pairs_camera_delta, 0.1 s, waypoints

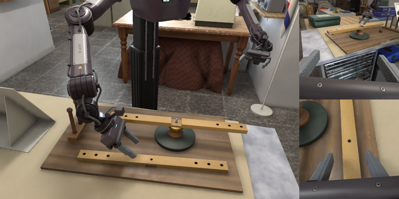R -55 169 764, 68 64 34, -10 55 -83, 60. L 535 -190 1138, -63 52 -58, -77 -31 56, 110. Base. Camera 645, 2 -83 -55

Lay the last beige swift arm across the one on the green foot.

R: position x=+10 y=+20 z=+11 rotation rx=+0.0 ry=+0.0 rz=+0.3 | L: position x=+0 y=+0 z=+0 | base forward=+0 left=+0 turn_left=+0.0
